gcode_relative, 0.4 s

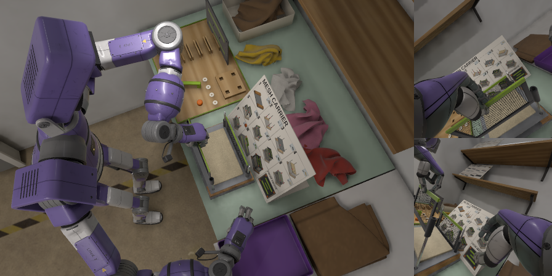R 516 -260 235, 14 53 -84, 60 63 50, 34, tips 15 23 124, 24 71 125, 6 71 125, -10 40 66. L 399 -6 278, 5 2 -100, -97 -25 -5, 0, tips 15 -40 124, 23 -54 125, 7 -53 125, -10 -43 55. Base. Camera 454 -413 1414, -2 35 -94, 100 -8 -5

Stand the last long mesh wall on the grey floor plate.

T1 G91 G1 X0.0 Y0.0 Z0.0 A0.0 B0.0 C0.0 S33.7
T2 G91 G1 X-0.5 Y0.5 Z-54.6
